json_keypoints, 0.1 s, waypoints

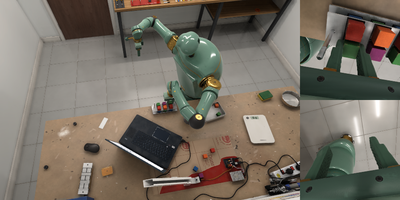R 398 -392 912, 0 0 -100, -29 -96 0, 68. L 376 128 828, 0 -1 -100, 95 -30 0, 24. Base. Camera 846 709 2036, -24 -47 -85, -89 45 0
{"right": {"points": [398.2, -391.7, 1032.3, 410.8, -349.8, 912.2, 384.9, -433.9, 912.4]}, "left": {"points": [376.9, 130.0, 947.6, 397.2, 121.6, 827.6, 355.5, 134.9, 827.7]}, "base": [0.0, 0.0, 0.000]}

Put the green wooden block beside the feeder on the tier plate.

{"right": {"points": [397.2, -390.7, 1032.4, 410.4, -348.8, 912.3, 384.9, -433.0, 912.4]}, "left": {"points": [377.4, 129.8, 942.1, 393.2, 122.9, 822.1, 361.0, 133.3, 822.0]}, "base": [-0.1, 0.0, 0.000]}
